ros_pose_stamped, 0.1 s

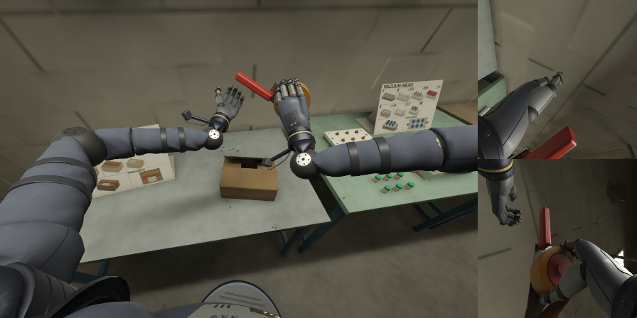R 622 -69 1259, 97 -18 -18, 25 56 79, 96, tips 16 -12 123, 22 105 123, 5 106 125, -11 103 123, -28 102 103. L 702 116 1279, 54 -40 74, -84 -20 51, 0, tips 64 -95 80, 24 -81 105, 5 -84 111, -14 -78 106, -31 -69 91. Base. Head 9 47. Camera 130 13 1513, 67 11 -73, 16 -99 0
right_pose: {position: {x: 0.6223, y: -0.0690, z: 1.2594}, orientation: {x: 0.406, y: 0.652, z: 0.236, w: 0.595}}
right_gripper: {position: 0.0960}
right_thumb: {thumb_x: 0.0162, thumb_y: -0.0115, thumb_z: 0.1228}
right_index: {index_x: 0.0223, index_y: 0.1051, index_z: 0.1233}
right_middle: {middle_x: 0.0048, middle_y: 0.1058, middle_z: 0.1254}
right_ring: {ring_x: -0.0115, ring_y: 0.1031, ring_z: 0.1226}
right_little: {little_x: -0.0280, little_y: 0.1018, little_z: 0.1033}
left_pose: {position: {x: 0.7020, y: 0.1162, z: 1.2790}, orientation: {x: 0.358, y: 0.040, z: 0.686, w: 0.633}}
left_gripper: {position: 0.0000}
left_thumb: {thumb_x: 0.0640, thumb_y: -0.0953, thumb_z: 0.0796}
left_index: {index_x: 0.0235, index_y: -0.0806, index_z: 0.1046}
left_middle: {middle_x: 0.0046, middle_y: -0.0842, middle_z: 0.1109}
left_ring: {ring_x: -0.0136, ring_y: -0.0782, ring_z: 0.1058}
left_little: {little_x: -0.0313, little_y: -0.0688, little_z: 0.0913}
base: {forward: 0.0000, left: 0.0000, turn_left: 0.000}
head: {pan: 0.158, tilt: 0.820}

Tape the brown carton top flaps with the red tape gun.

right_pose: {position: {x: 0.6217, y: -0.0689, z: 1.2606}, orientation: {x: 0.406, y: 0.651, z: 0.237, w: 0.596}}
right_gripper: {position: 0.0874}
right_thumb: {thumb_x: 0.0109, thumb_y: 0.0155, thumb_z: 0.1248}
right_index: {index_x: 0.0206, index_y: 0.0811, index_z: 0.1273}
right_middle: {middle_x: 0.0050, middle_y: 0.0899, middle_z: 0.1264}
right_ring: {ring_x: -0.0107, ring_y: 0.0948, ring_z: 0.1239}
right_little: {little_x: -0.0279, little_y: 0.1018, little_z: 0.1035}
left_pose: {position: {x: 0.6999, y: 0.1134, z: 1.2835}, orientation: {x: 0.357, y: 0.041, z: 0.687, w: 0.631}}
left_thumb: {thumb_x: 0.0640, thumb_y: -0.0952, thumb_z: 0.0797}
left_index: {index_x: 0.0235, index_y: -0.0804, index_z: 0.1045}
left_ring: {ring_x: -0.0136, ring_y: -0.0781, ring_z: 0.1058}
left_little: {little_x: -0.0313, little_y: -0.0687, little_z: 0.0912}
